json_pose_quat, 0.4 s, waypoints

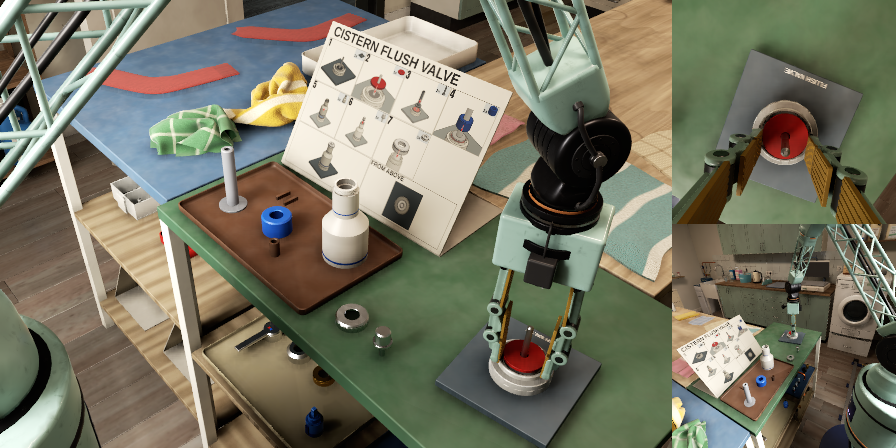R 575 -446 69, 0 0 -100, 26 -97 0, 56. Camera -86 -675 793, 60 52 -61, 66 -76 0
{"arm": {"position": [0.575, -0.446, 0.069], "rotation": [0.001, 0.991, 0.131, -0.002], "gripper": 0.056}}

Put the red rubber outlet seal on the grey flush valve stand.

{"arm": {"position": [0.575, -0.446, 0.068], "rotation": [0.000, 0.991, 0.133, -0.002], "gripper": 0.073}}
